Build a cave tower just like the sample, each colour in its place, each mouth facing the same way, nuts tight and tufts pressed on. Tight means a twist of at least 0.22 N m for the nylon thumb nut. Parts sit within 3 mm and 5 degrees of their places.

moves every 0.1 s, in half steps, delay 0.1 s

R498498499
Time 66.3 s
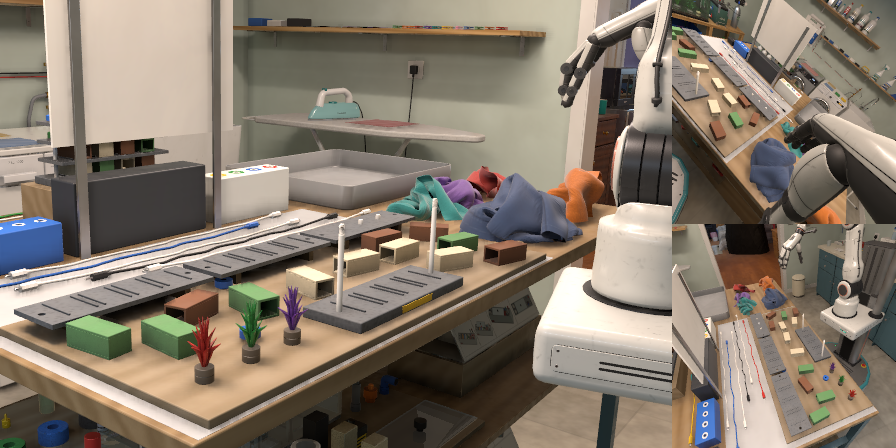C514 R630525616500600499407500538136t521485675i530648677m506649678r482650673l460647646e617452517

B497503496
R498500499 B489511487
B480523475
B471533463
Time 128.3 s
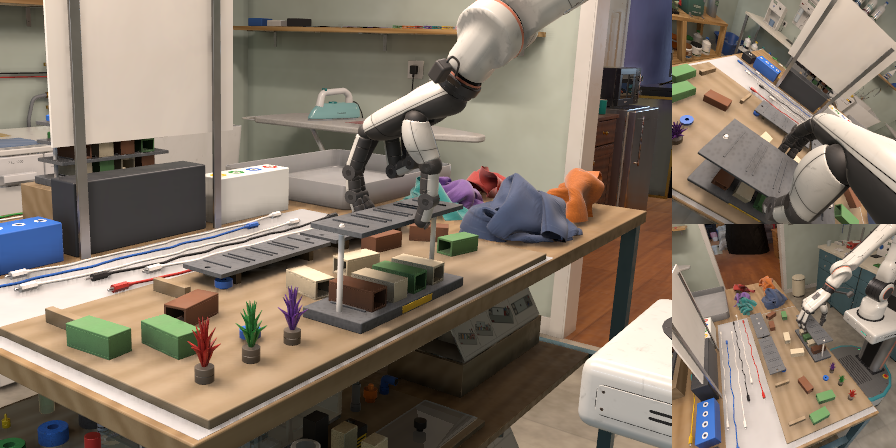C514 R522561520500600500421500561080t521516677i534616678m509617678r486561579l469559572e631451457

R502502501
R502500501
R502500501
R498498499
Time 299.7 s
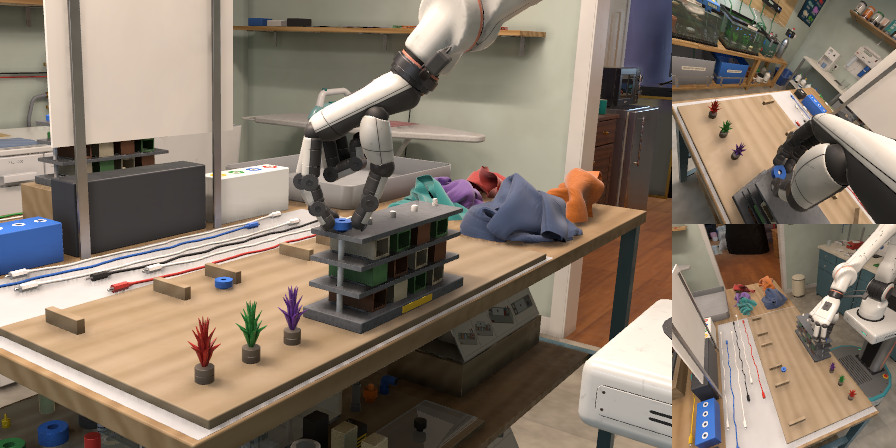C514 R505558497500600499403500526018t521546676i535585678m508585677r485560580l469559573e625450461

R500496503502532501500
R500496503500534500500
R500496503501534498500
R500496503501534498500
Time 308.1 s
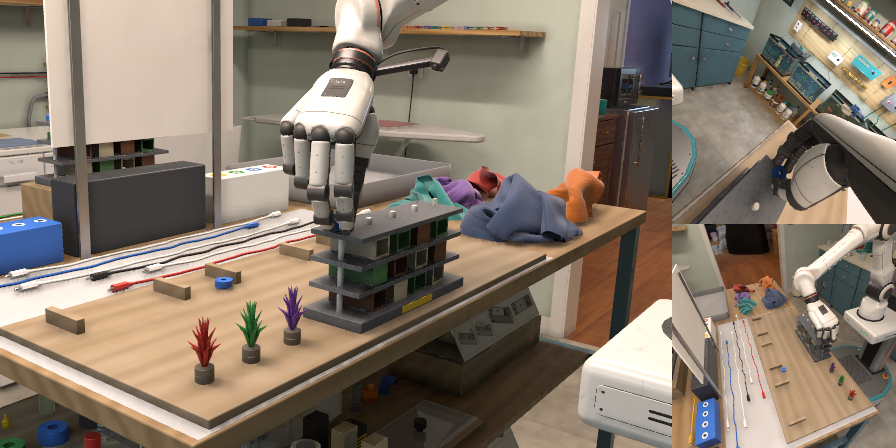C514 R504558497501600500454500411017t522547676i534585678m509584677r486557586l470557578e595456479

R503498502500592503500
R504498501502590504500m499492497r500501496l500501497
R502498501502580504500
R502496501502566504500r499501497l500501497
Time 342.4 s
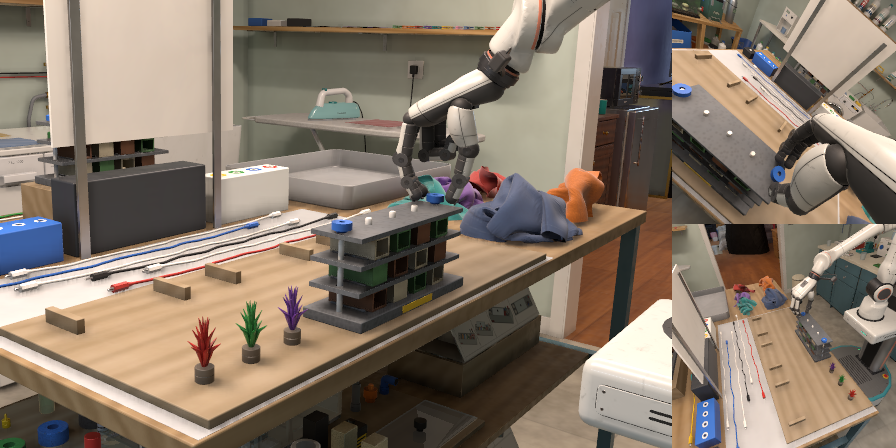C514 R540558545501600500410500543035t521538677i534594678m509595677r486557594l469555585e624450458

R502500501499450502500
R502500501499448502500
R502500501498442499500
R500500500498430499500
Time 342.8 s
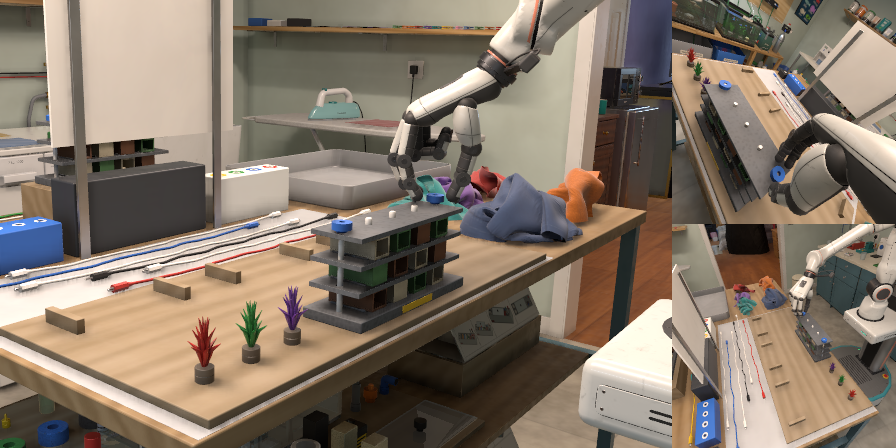C514 R540557545500600501400500504035t521538677i534594678m509595677r486557594l469555585e619450467

R501502498498418499500
R503504500498406499500
R503502500497402498500t500504499i500498500m500499500
R501502498495414496500t500510499i500492500m500493500
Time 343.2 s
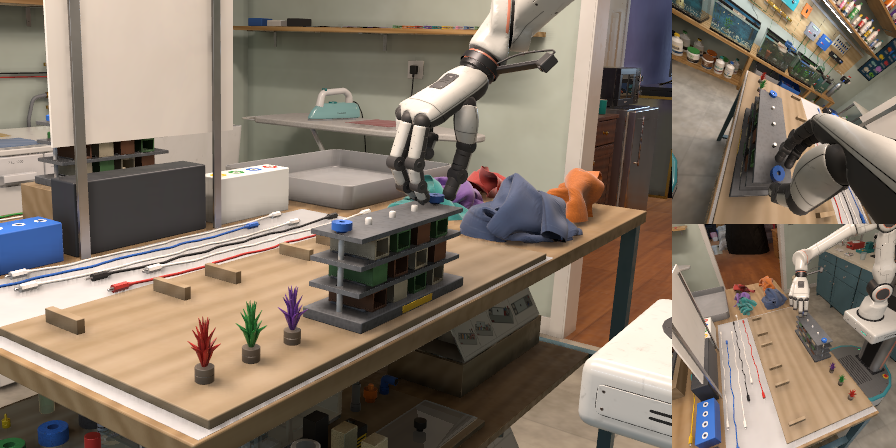C514 R540557545498600502421500439034t521539677i534594678m509594677r486557594l469555585e609454485

R501502498496436495500t500513500i500488500m500489501
R503502500498466496500t500510500i500489500m500489500
Rt500501499i500499499m500501499
Rt501508496i498496497m500501498r500501497l501500498
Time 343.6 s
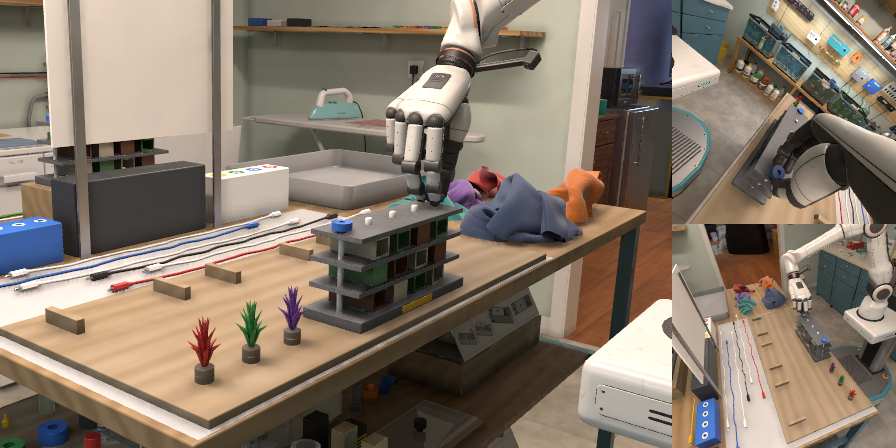C514 R540557545499600501443500418019t521545678i535587679m509584678r486557594l469555585e604457492

Rt501515494i498492496m500498497r500500496l501501496
Rt502518495i498491497m500494498r500500496
Ri498490497r500500496l501501496
R500498497498506499500r500500496l501501497
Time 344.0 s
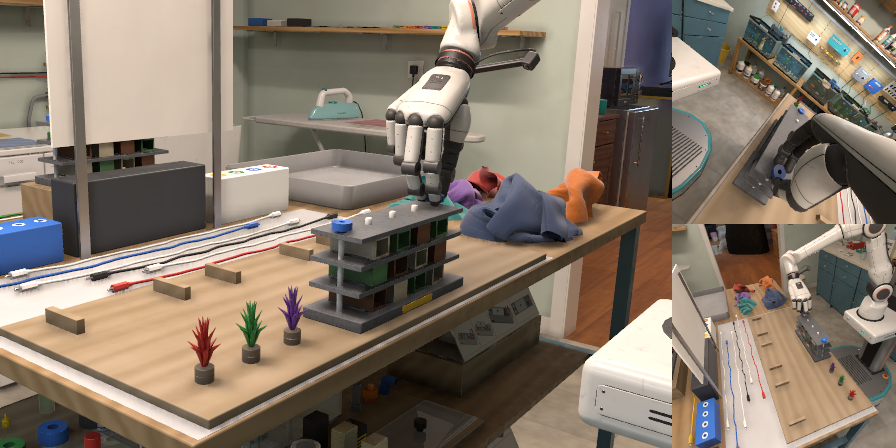C514 R540558545500600500443500418017t521547676i534587678m509584676r486557589l470557580e604457492

R500498497500522500500r500500496l501501497
R501500498500546500500r500501496l500501497
R501498498500578500500r499501496l500500497
R501498498502596501500r499501496l500501497
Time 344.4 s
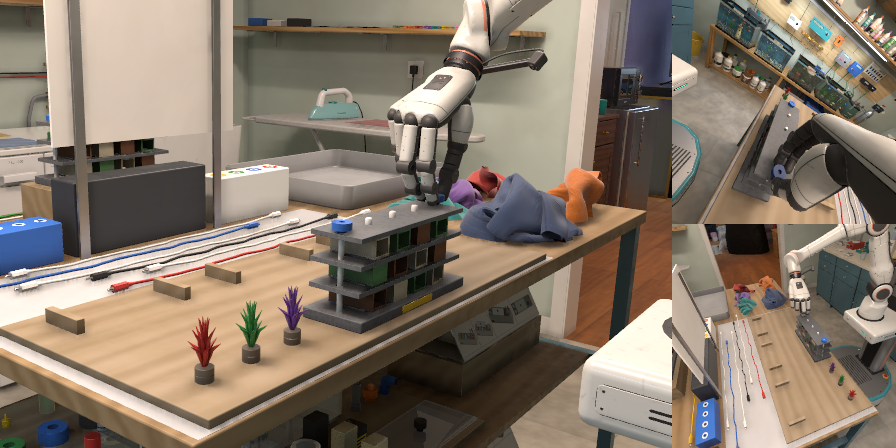C514 R540558545501600499418500442017t521547676i534587678m509583676r486558584l470558576e609454486

R501498498503598502500
R500496497503590502500r500502497l500501498
R498496499503578502500
R498496499503564502500
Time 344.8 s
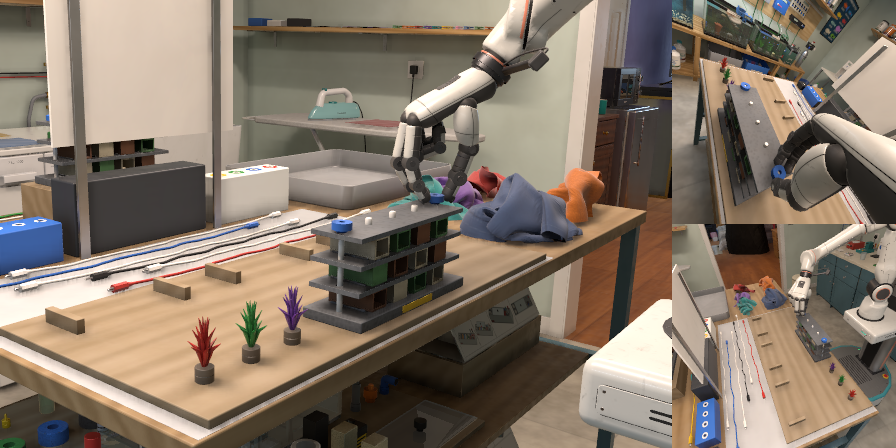C514 R541558545501600499400501507017t520546676i534586678m509583676r486559580l469559573e619450468

R498496499503558502500t504517495r499502499l500500499
R498496499503552502500
R498496499503542500500
R497496500503536500500
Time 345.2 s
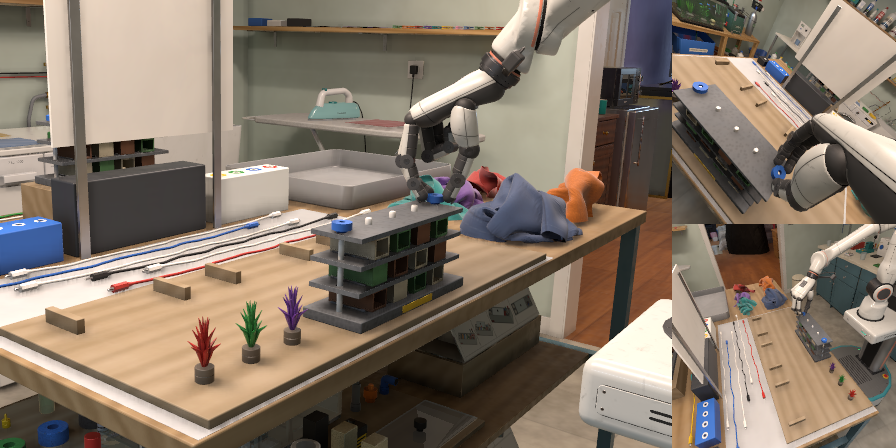C514 R541558545501600499410501544017t520546676i534586678m509583676r485561579l468559572e624450458

R497496500503534500500
R499496502502532501500t505518495
R499496502502532501500
R497496500503534500500
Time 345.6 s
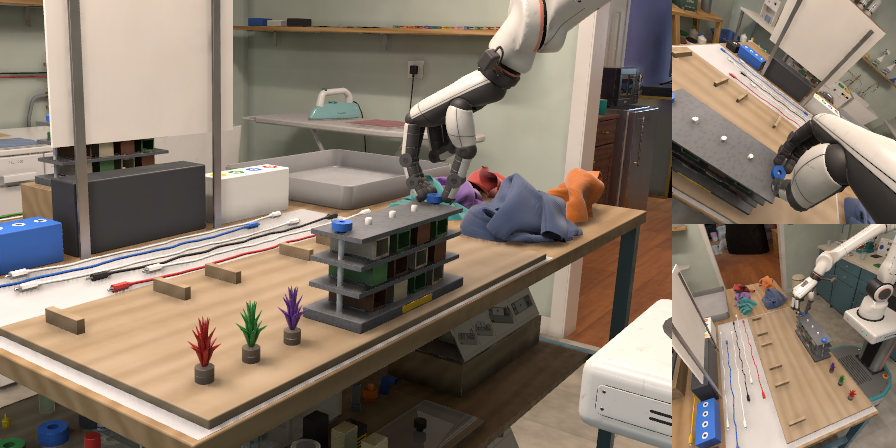C514 R541558545500600498424501565017t520546676i534586678m509583676r485561579l468559572e627451455

R497496500503534500500
R497496500502532501500
R497496500502532501500t506517495
R496496502503532500500
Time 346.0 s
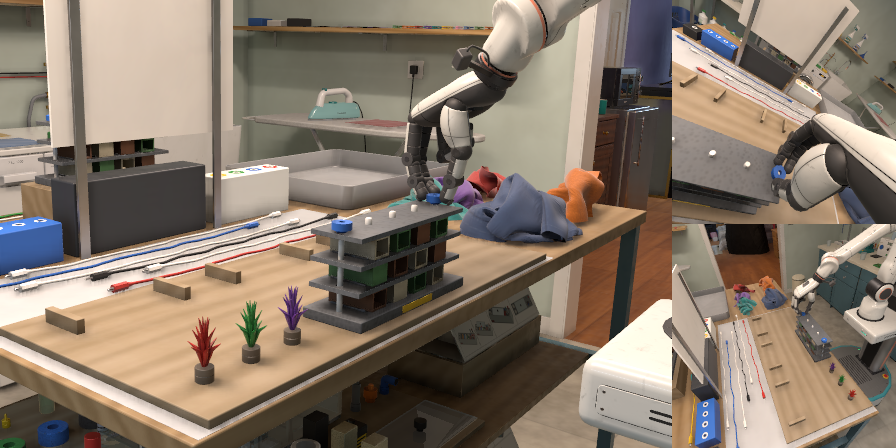C514 R541558545500600499443501582017t520546676i533586678m509583676r485561579l468559572e629451454

R496496502503532500500
R496496502501532498500
R496496502500538500500
R496498502502548501500
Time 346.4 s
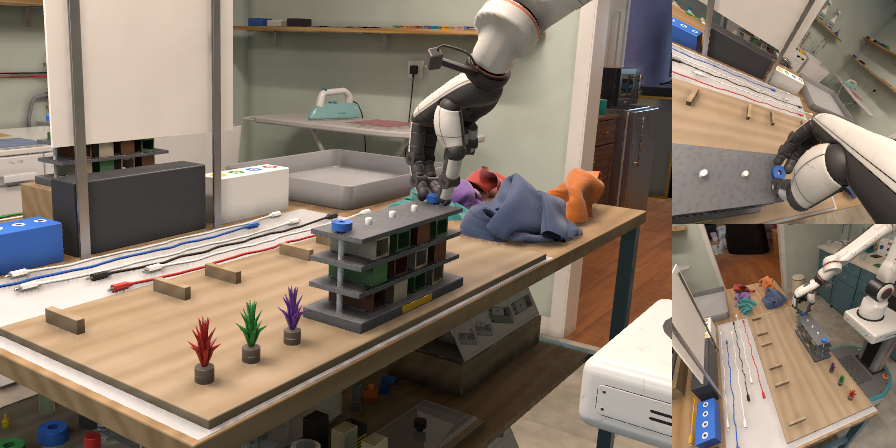C514 R541558545500600499466501594017t520546676i533586678m509583676r485561579l468559572e629451456

R496496502503556500500
R496496502501562498500
R496498502500574500500
R498498503500588500500
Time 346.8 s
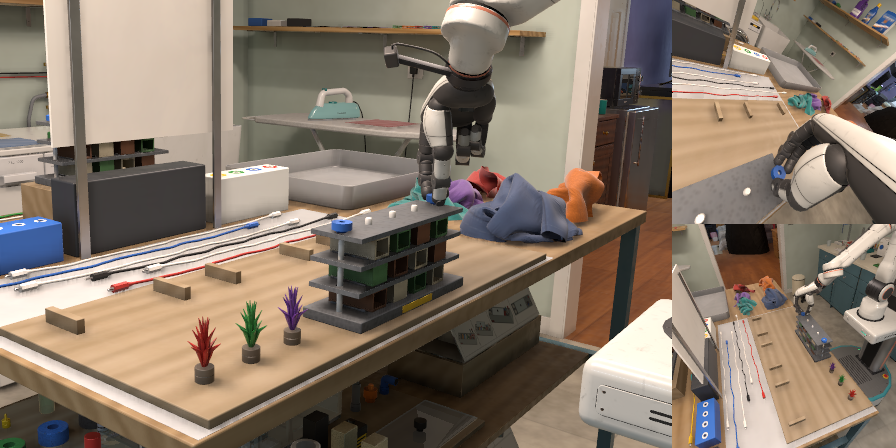C514 R541558545499600499513501599017t520546676i533586678m509583676r485561579l468559572e622450462

R498498503501598498500t507518494
R496498502500604497500
R498500503498606499500
R499500504498606499500
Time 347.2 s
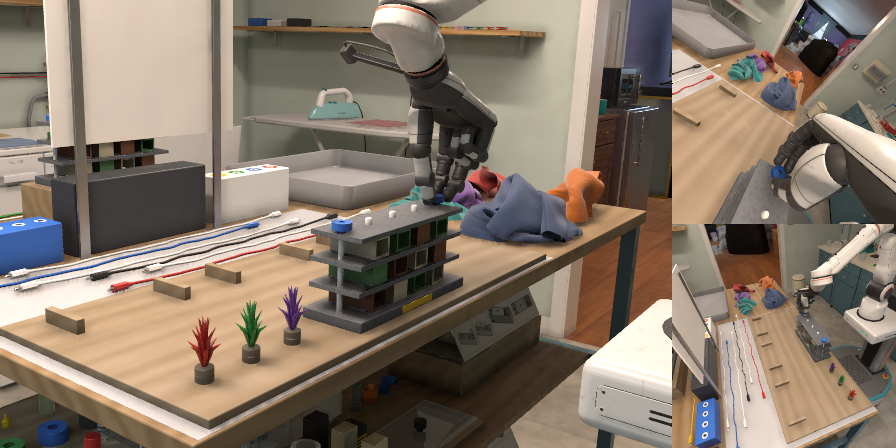C514 R541558545499600500580501561017t521547676i533587678m509584676r485561579l468559572e601453474

R500500503498604499500
R500500503498604499500
R502500504497606500500t505516495m499496498
R502500504497608500500
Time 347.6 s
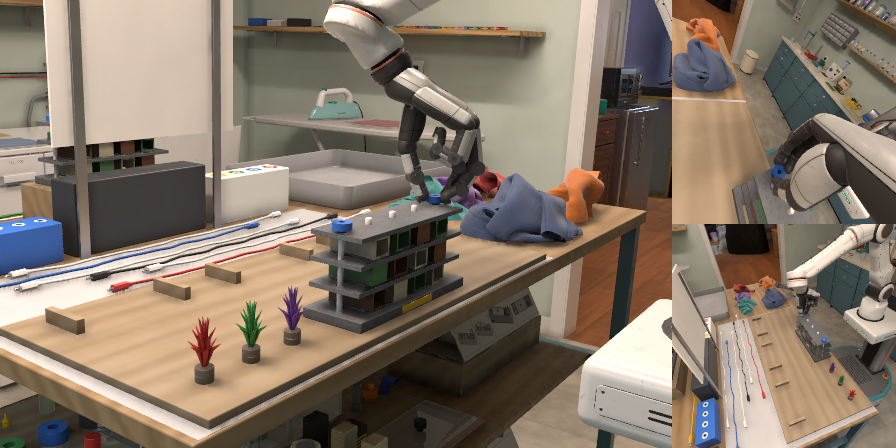C514 R540558545500600501599500485017t522547676i534587678m509583676r485561579l468559572e587461487

R503500502497606500500
R504500501499606502500
R504500501499604502500
R504500501499606502500t503515496i499491498m500498499
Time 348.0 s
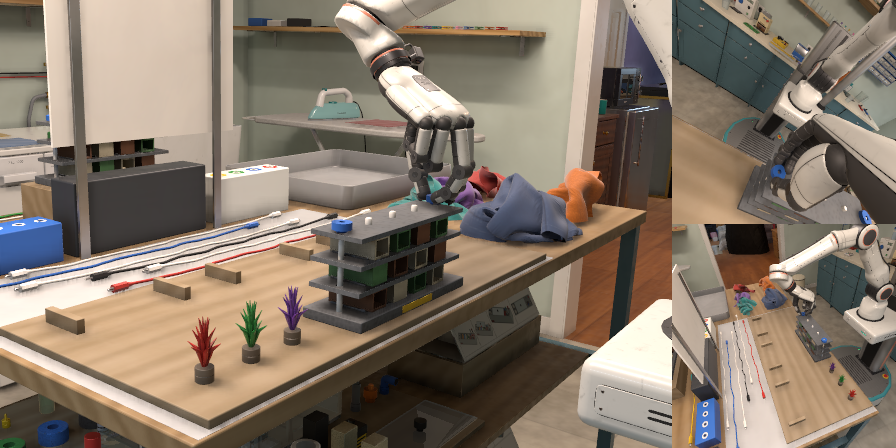C514 R540558545501600501558500419017t523547676i534587678m508582675r485561579l468559572e586466498

R504498501499592502500t501507498i499496499m500499500
R506498499498570503500t500499500i500501500m500501500
R506498499499542504500m500501500
R503498500500516503500t501499500i500502500m500502500
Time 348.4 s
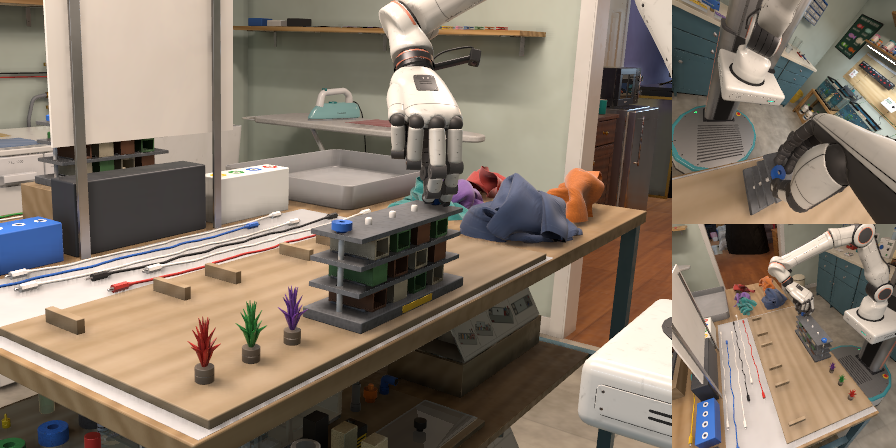C514 R540558545501600500509499400020t521545676i534588678m508584676r485561579l468559572e592464500

Rt501499500i500503500m500502500
Rt501497500i500504500m500504500
R504498498t500495500i500504500m500507501r500498506l501498505
Ri500503500m501507502r500498505l501498504
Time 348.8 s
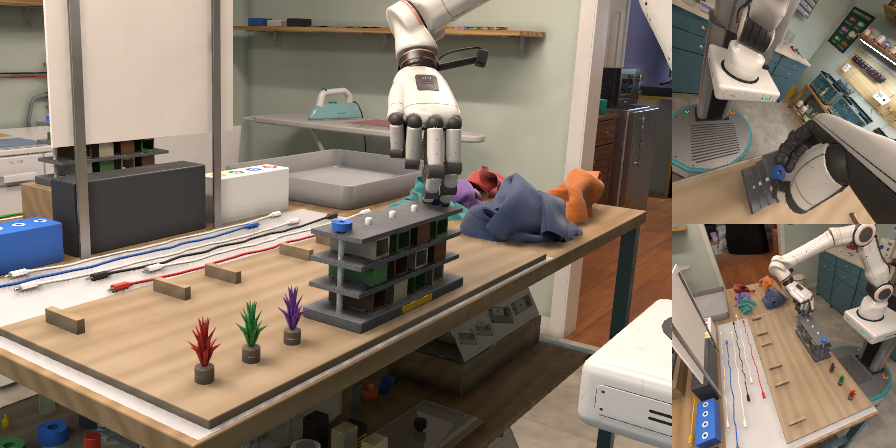C514 R540558545500600500507500400028t522541676i534592678m508589676r485560581l469558574e593464500

R503498500500496500500r500497509l501498508
R503500500500482500500m501502501r500500506l501499505
R501500498502460501500m500501500r500501505l500500504
R502500497502430501500m500501500r500500503l501500502
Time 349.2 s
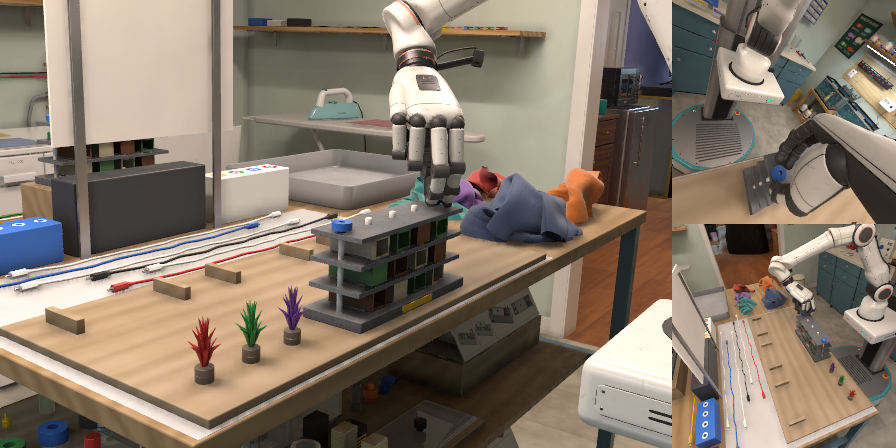C514 R540558545499600500522500402033t522539676i534594678m509593678r486559590l469556581e591464500

R502500497501404498500l501500502
R500500497502396497500r500499502l501500502
R500498497502396497500r500499502l500499502
R501498498501394496500
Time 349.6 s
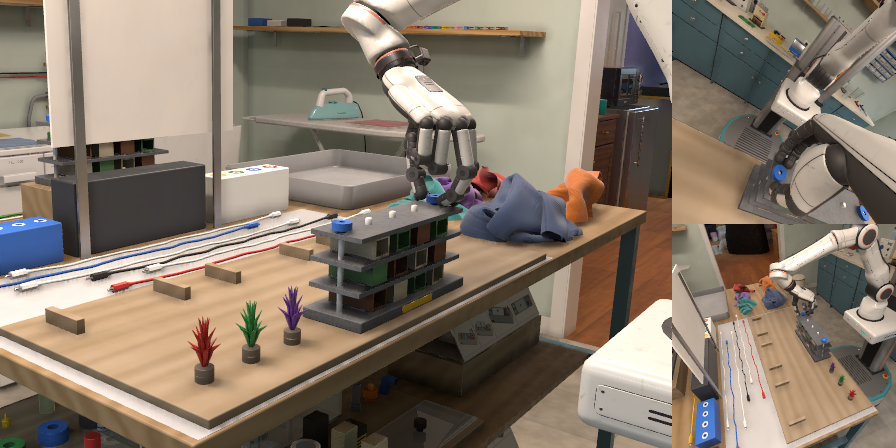C514 R540558545498600500583501445034t522539676i534594678m509594678r486558593l470556584e586464494

R503498500502394497500
R503498500502396497500l501500500
R503496500504392498500
R502496501504392498500
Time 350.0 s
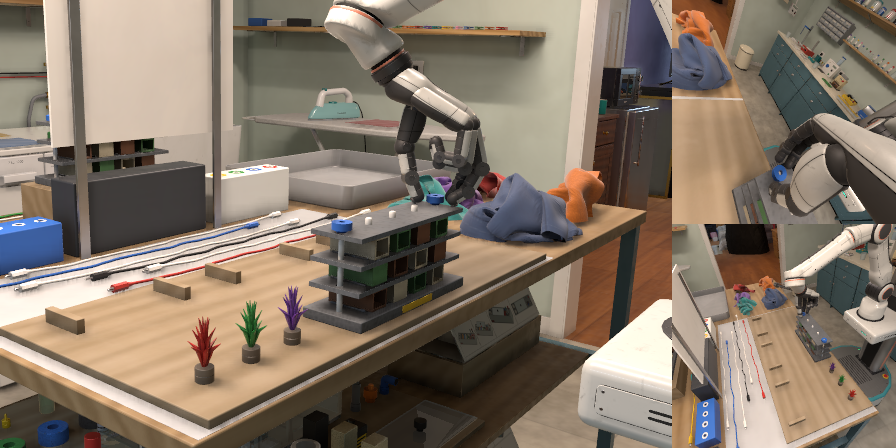C514 R541558545499600499597501523034t522539676i534594678m509594678r486557593l470555584e592457481

R500494500503396500500
R500494500503394500500
R503494500503398500500
R503496500502398501500
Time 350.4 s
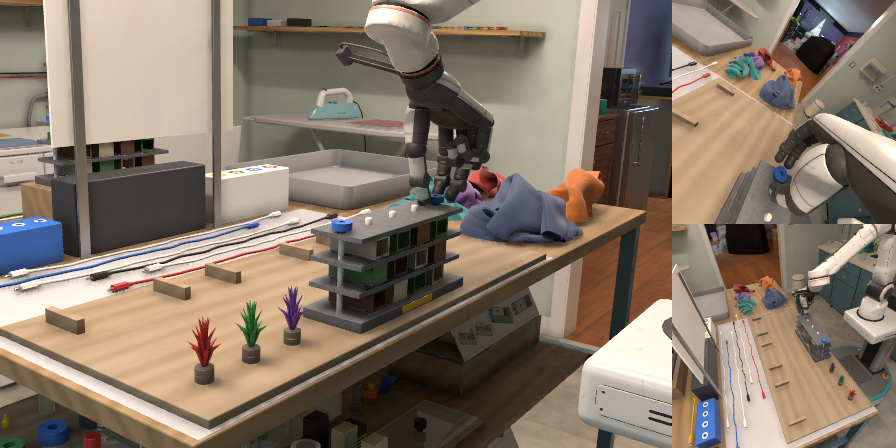C514 R541558546501600499551500586034t522539676i534594678m509594678r486557593l470555584e609451469

R503496500503402502500
R503496500503412502500
R501496498502422504500
R501498498500432503500
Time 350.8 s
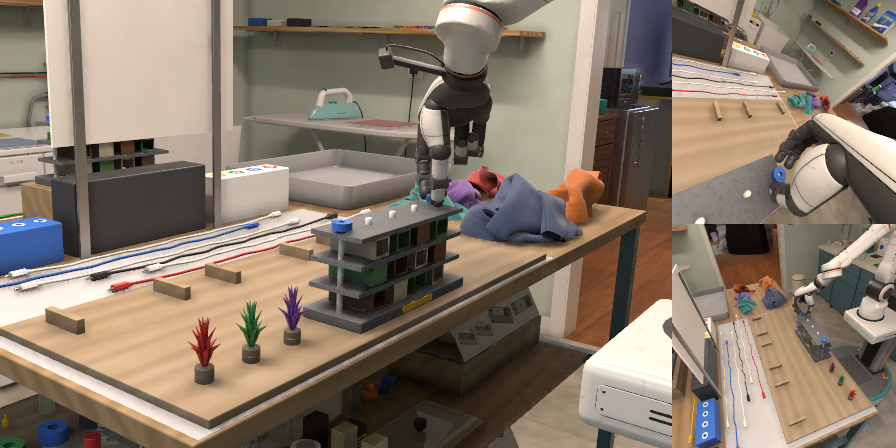C514 R541558545501600499485501599034t522539676i534594678m509594678r486557593l470555584e626450459

R503496500500450503500
R502496501502462504500
R502498501502466504500
R502498501500468503500
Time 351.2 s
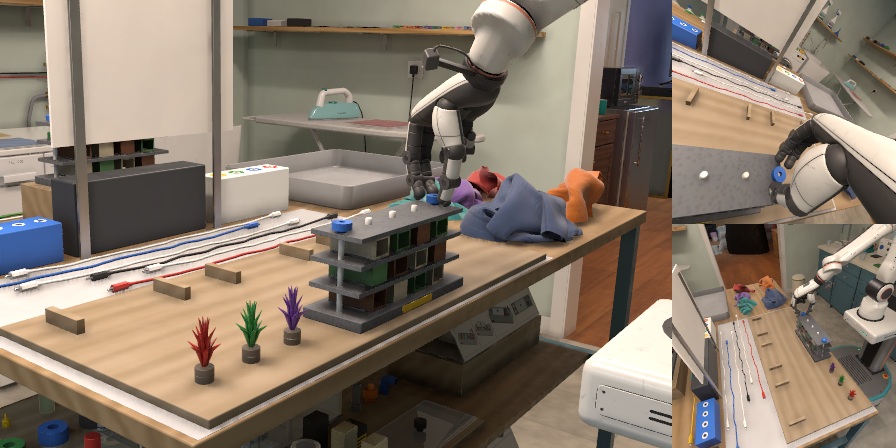C514 R541558545501600500453501588034t522539676i534594678m509594678r486557593l470555584e629451455

R502496501500468503500
R502498501499470502500
R502498501499470502500
R500500503500468503500
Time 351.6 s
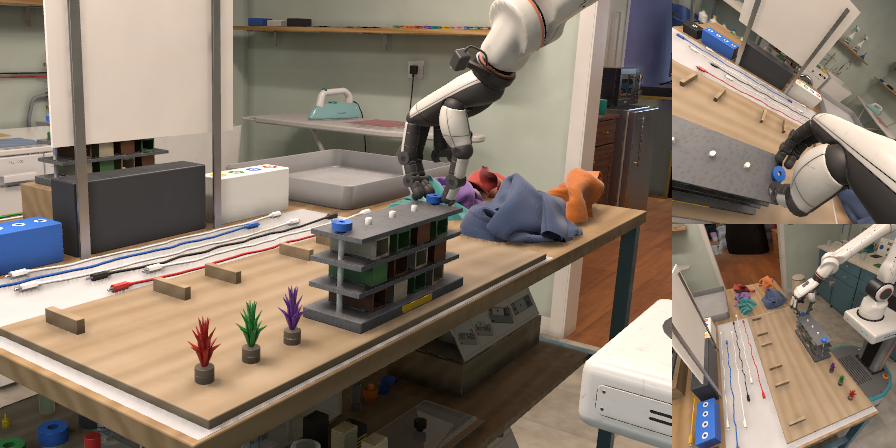C514 R541558545501600500433501574034t522539676i534594678m509594678r486557593l470555584e629451454

R502498501502468501500
R502498501500470500500
R500498500499470502500
R500500500499468502500
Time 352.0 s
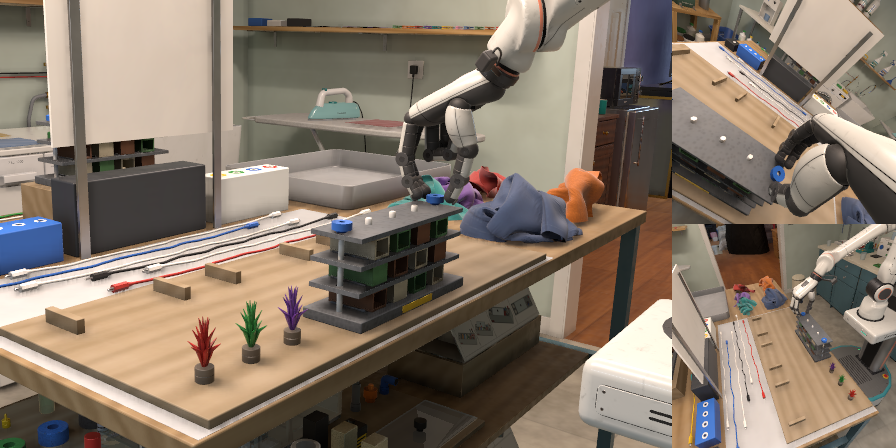C514 R541558545501600500417500556034t522539676i534594678m509594678r486557593l470555584e626450456

R502500501499466502500
R502500501499458502500
R500500500499450502500
R499500502499448502500
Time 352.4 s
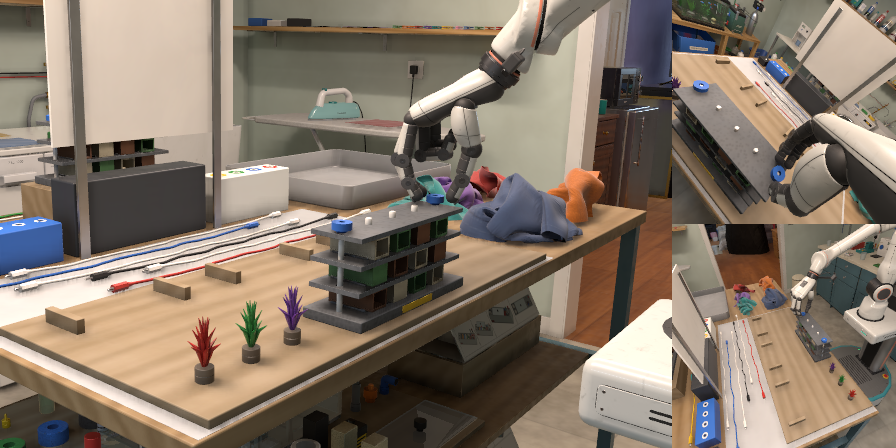C514 R540558545500600501404500527034t522539676i534594678m509594678r486557593l470555584e622450461

R502500501498444499500
R503500500498430499500
R501502498498416499500
R500502500497408498500
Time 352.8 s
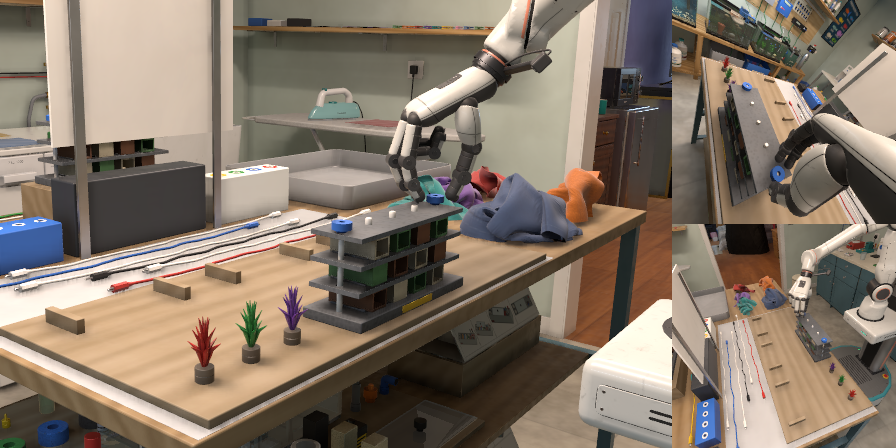C514 R540557545499600502403500475034t522539676i534594678m509594678r486557593l470555584e615451475

R500502500497400498500i500499500m500499500
R503502500497412498500t500506500i500493500m500493500
R503502500495436496500t500511500i500488500m500489500
R501502498496462495500t500510500i500488500m500489500
